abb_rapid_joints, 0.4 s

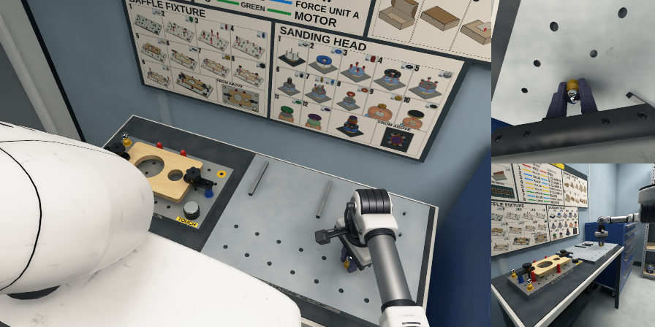R joints 92 86 -92 115 -95 89 -112, 610 -248 42, 0 0 -100, 70 71 0, 19. Torso joints 556. Base. Camera 97 -208 887, 62 27 -74, 39 -92 0
MoveAbsJ [91.7,85.6,-92.5,115.1,-95.1,89.5,-111.7], vmax, fine, tool0;
g_MoveTo 19.2;
Set_torso [555.6];
Set_base [0.0,0.0,0.0];

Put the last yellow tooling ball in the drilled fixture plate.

MoveAbsJ [87.7,86.9,-88.3,116.7,-92.0,92.8,-106.3], vmax, fine, tool0;
g_MoveTo 8.2;
Set_torso [565.4];
